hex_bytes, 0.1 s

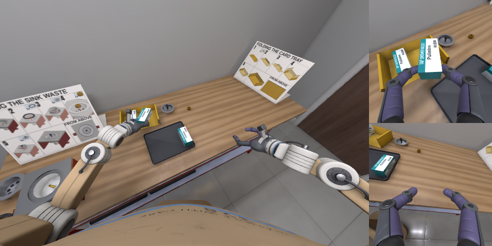R 268 497 329, -30 57 76, 88 -14 46, 55, tips 0 -36 146, 0 35 147. L -233 533 435, 13 59 80, 99 -1 -16, 40, tips 0 28 145, 0 -29 146. Base. Head 0 52. Camera 648, 0 79 62, 100 0 0

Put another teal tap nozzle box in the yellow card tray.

8008008008008008009078008008008008008008197D68258E47FD757CB9800800800800800800800800800800800
